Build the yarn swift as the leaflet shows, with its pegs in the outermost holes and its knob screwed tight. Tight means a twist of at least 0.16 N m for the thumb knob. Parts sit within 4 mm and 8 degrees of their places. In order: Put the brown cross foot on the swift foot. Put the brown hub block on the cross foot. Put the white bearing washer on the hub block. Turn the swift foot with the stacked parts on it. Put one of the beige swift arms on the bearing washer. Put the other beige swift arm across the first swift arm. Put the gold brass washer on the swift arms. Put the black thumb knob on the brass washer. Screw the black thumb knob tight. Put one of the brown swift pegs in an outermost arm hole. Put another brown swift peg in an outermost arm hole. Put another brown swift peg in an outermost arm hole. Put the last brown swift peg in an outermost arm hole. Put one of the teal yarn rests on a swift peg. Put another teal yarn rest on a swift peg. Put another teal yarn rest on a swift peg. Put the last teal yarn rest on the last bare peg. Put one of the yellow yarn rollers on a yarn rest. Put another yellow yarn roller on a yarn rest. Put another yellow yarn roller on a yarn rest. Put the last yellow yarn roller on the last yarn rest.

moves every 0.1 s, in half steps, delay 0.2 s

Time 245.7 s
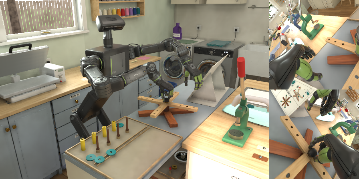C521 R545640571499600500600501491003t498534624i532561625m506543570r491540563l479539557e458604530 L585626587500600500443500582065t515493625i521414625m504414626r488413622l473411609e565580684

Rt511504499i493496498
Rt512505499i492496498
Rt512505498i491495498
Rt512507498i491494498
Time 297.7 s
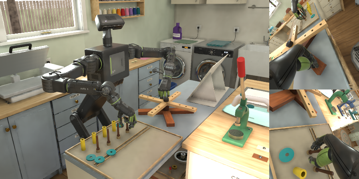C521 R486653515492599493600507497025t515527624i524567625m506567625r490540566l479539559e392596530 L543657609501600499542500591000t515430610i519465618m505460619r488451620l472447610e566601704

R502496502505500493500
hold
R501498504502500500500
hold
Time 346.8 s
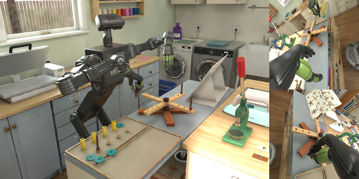C521 R500626571499600500594501534000t515539624i524552626m507557625r490541561l478540556e416598524 L555613668500600501512500599072t515497624i521410625m504410626r488409621l472407608e536592756

R532502576500492500500i500498500l501500499
R530502574500494500500
R525506569500494500500
R521512559500494498500e567500518
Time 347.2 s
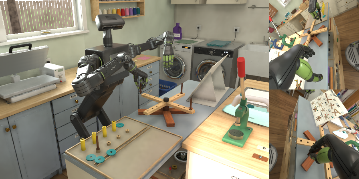C521 R507626588499600500592501539001t515539624i524552626m507557625r490541561l479540556e436600524 L555613668500600501512499599072t515497624i521410625m504410626r488409621l472407608e536592756

R517520542
R512528524
R504524514
R501512508
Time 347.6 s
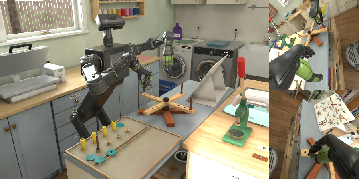C521 R513629601500600500590501543000t515539624i524552626m507557625r490541561l479540555e451600527 L555613668499600500512500599072t515497624i521410625m504410626r488409621l472407608e536591756

R499504504
hold
hold
hold
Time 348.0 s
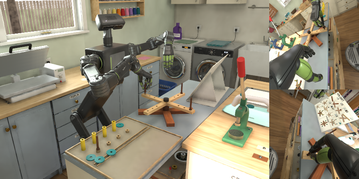C521 R514633603500600500591500542000t515539624i524552626m507557625r490541561l479540555e453603529 L555613668499600501512500599072t515497624i521410625m504410626r488409621l472407608e536592756

R498498498
hold
R495500497
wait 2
R496498499
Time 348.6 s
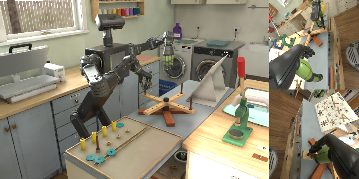C521 R514633603500600500591500543000t515539624i524552626m507557625r490541561l479540555e453603528 L555613668499600500512500599072t515497624i521410625m504410626r488409621l472407608e536592756

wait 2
R498500498502500498500
R497502496506500497500
R495502497505500495500
R496500499505500495500t501504499i499498499m499495498
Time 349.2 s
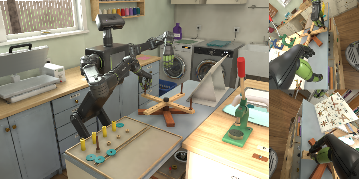C521 R514634602501600501590499543000t515539624i524552626m507557625r490541561l479540555e452603528 L555613668499600500512500599072t515497624i521410625m504410626r488409621l472407608e536592756

R498502498
R498506498
R498506500t499505499i499498499m500498499
R498506500
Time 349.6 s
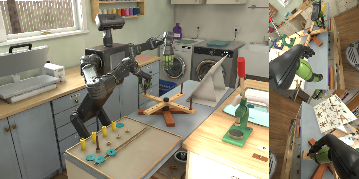C521 R514635602503600504590496542000t516539624i524551626m506555625r490541561l479540555e449605528 L555613668499600500512500599072t515497624i521410625m504410626r488409621l472407608e536592756

R496506499
R496506499
R498506498
R498506500
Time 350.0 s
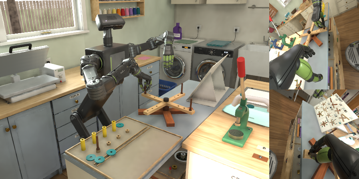C521 R513636602503600504590496542000t516539625i523551625m506556625r490541561l479540555e449606528 L555613668499600500512500599072t515497624i521410625m504410626r488409621l472407608e536592756

R498506500
R496504501
R496502499
hold
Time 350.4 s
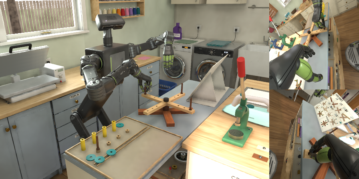C521 R514638602503600504590496543000t516539625i523551625m506556625r490541561l479540555e448607528 L555613668499600500512500599072t515497624i521410625m504410626r488409621l472407608e536592756

hold
hold
Rt500503499i500499500m500498500
Rt500496500i501506501m500504500r500500502l500500502
Rt499489500i501510500m500509500
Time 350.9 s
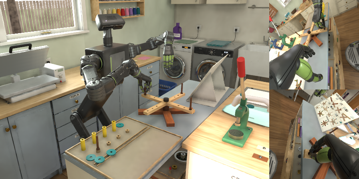C521 R513638602503600504590496543000t516539625i523551625m506556625r490541561l479540555e448608528 L555613668499600500512500599072t515497624i521410625m504410626r488409621l472407608e536592756

Rt499487500i502515500m500511500r500500502
Ri501516500m501509500r500500502l500500502
Ri499509500m500504500r500500502
Ri498502500r500500502
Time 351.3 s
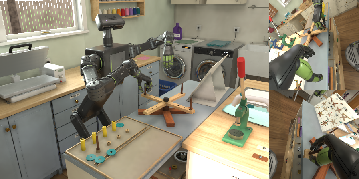C521 R513638602503600504590496542020t515529625i525563626m506566626r490541563l479540557e448608528 L555613668499600500512500599072t515497624i521410625m504410626r488409621l472407608e536592756

Rm500499500l500499501
Rr500499501
Rr500499501
Rl500500501
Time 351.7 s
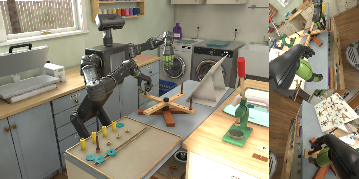C521 R513638602503600504590496542027t515526624i523568626m506568626r490541565l479540559e448608528 L555613668499600500512500599072t515497624i521410625m504410626r488409621l472407608e536592756

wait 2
R498490498
R496480499
R496466501
R496454501
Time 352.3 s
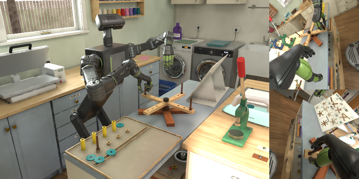C521 R514638602503600504590496542027t515526625i523568626m506568626r490540566l478539560e448607528 L555613668499600500512500599072t515497624i521410625m504410626r488409621l472407608e536592756

R498438498
R497426496
R492424487
R486432472500502500500
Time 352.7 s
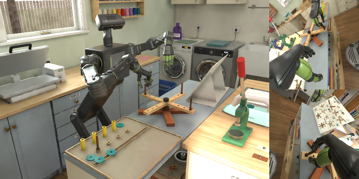C521 R513628602503600504590496542027t515526625i523568626m506568626r490540566l478539560e450601527 L555613668499600500512500599072t515497624i521410625m504410626r488409621l472407608e536592756

R476460449500506500500
R467488432500508500500
R462502425500508500500e408504484
R462504425500508500500
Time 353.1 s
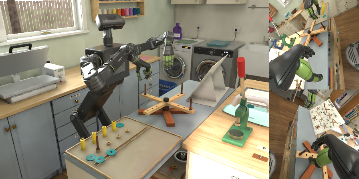C521 R511615596503600504591496540027t515526625i523568626m506568626r490540566l478539560e445594526 L555613668499600500512500599072t515497624i521410625m504410626r488409621l472407608e536592756

R464504425498508502500
R465504427498508502500
R464506425500508502500
R464506423500508500500
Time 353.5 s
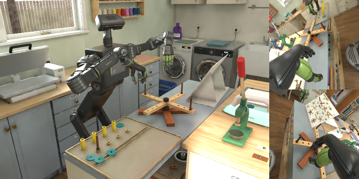C521 R503615579503600503594496535027t515526625i523568626m506568626r490540566l478539560e425596523 L555613668499600500512500599072t515497624i521410625m504410626r488409621l472407608e536592756

R464506423498508500500
R464506425498508500500
R464504425500508502500
R465504427500508502500
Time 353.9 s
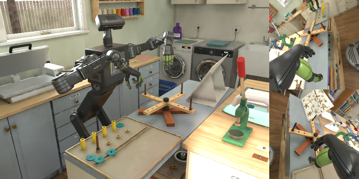C521 R495617562503600503596496529027t515526625i523568626m506568626r490540566l478539560e406596525 L555613668499600500512500599072t515497624i521410625m504410626r488409621l472407608e536592756

R465504428498506500500
R465506430498506500500
R465506428498508502500
R465506427500508502500
